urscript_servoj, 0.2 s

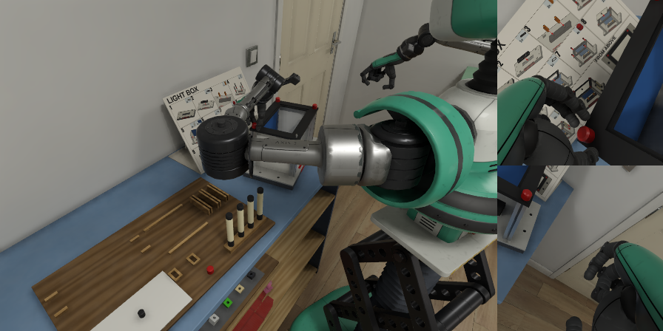R joints 94 84 -82 122 84 -64 20, 442 -277 1141, 0 0 -100, 94 35 0, 30, tips 16 16 107, 16 78 108, 7 43 74, -10 40 66, -21 39 60. L joints 86 56 -84 110 56 -70 59, 534 186 1079, 2 -1 -100, -100 0 -2, 32, tips 15 -23 124, 23 -70 126, 6 -70 126, -10 -40 63, -22 -39 57. Torso joints 351. Base. Camera -204 629 1554, 69 -39 -60, -50 -87 -1
servoj([1.6489, 1.4657, -1.4272, 2.1362, 1.4631, -1.1125, 0.3561]) # right
rq_move(176) # right
set_thumb([0.016, 0.016, 0.107]) # right
set_index([0.016, 0.078, 0.108]) # right
set_middle([0.007, 0.043, 0.074]) # right
set_ring([-0.010, 0.040, 0.066]) # right
set_little([-0.021, 0.039, 0.060]) # right
servoj([1.5064, 0.9855, -1.4654, 1.9193, 0.9754, -1.2204, 1.0279]) # left
rq_move(170) # left
set_thumb([0.015, -0.023, 0.124]) # left
set_index([0.023, -0.070, 0.126]) # left
set_middle([0.006, -0.070, 0.126]) # left
set_ring([-0.010, -0.040, 0.063]) # left
set_little([-0.022, -0.039, 0.057]) # left
set_torso([0.351])
set_base([0.000, 0.000, 0.0000])

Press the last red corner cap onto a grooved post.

rq_move(175) # right
set_index([0.016, 0.078, 0.107]) # right
set_middle([0.007, 0.043, 0.075]) # right
set_ring([-0.010, 0.040, 0.065]) # right
set_little([-0.021, 0.040, 0.059]) # right
rq_move(168) # left
set_index([0.023, -0.070, 0.125]) # left
set_middle([0.007, -0.071, 0.126]) # left
set_ring([-0.010, -0.040, 0.066]) # left
set_little([-0.021, -0.039, 0.060]) # left
set_base([0.000, 0.000, -0.0006])
